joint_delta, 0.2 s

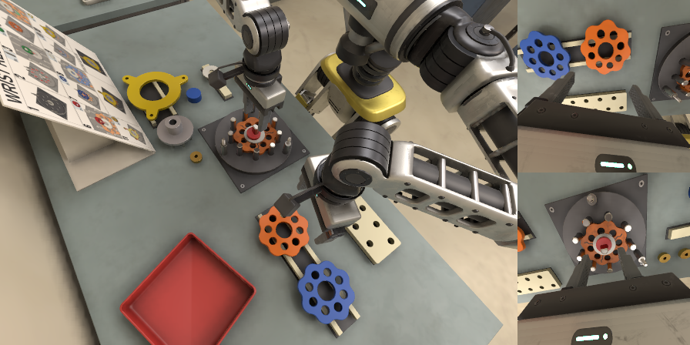R joints 99 5 -95 99 -82 84 -94, 348 61 106, 0 0 -100, 12 -99 0, 50. L joints 89 76 -83 122 -87 95 -147, 354 313 116, 0 0 -100, -24 -97 0, 99. Torso joints 365. Base. Camera 547 384 566, -27 -37 -89, -89 45 8

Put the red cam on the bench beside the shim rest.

R480498481501478482503500 B500500500
